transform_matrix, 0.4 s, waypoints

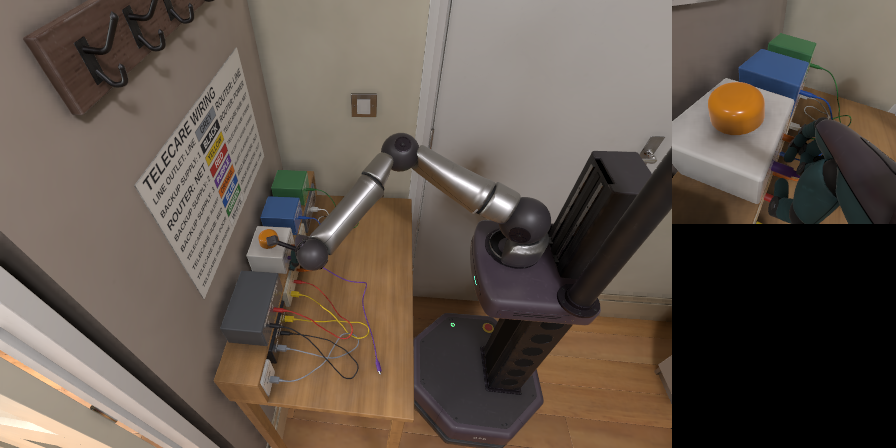R 674 26 952, 43 0 -90, -1 -100 0, 11, tips 16 29 107, 17 65 108, 6 44 66, -10 42 59, -22 40 53. Base. Camera 394 685 1845, 14 -67 -73, -99 -13 -6
matrix: 0.901 -0.010 0.434 0.674 -0.009 -1.000 -0.003 0.026 0.434 -0.001 -0.901 0.952; gripper: 0.011; thumb: 0.016 0.029 0.107; index: 0.017 0.065 0.108; middle: 0.006 0.044 0.066; ring: -0.010 0.042 0.059; little: -0.022 0.040 0.053
base: 0.000 0.000 0.000

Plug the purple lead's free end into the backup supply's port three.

matrix: 0.902 -0.001 0.433 0.663 -0.001 -1.000 0.000 0.027 0.433 0.000 -0.902 0.966; gripper: 0.009; thumb: 0.018 0.030 0.106; index: 0.018 0.064 0.108; middle: 0.006 0.044 0.074; ring: -0.010 0.041 0.064; little: -0.022 0.040 0.057
